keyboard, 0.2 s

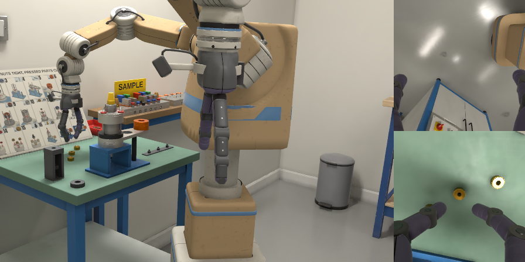R -401 406 1481, 0 100 0, 36 0 93, 31, tips 0 -24 146, 0 23 147. L 31 188 618, 0 100 0, -13 0 99, 126, tips 0 75 146, 0 -74 147. Base. Camera 473, 1 24 97, 100 -5 0

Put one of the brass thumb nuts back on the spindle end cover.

R> f19 s1
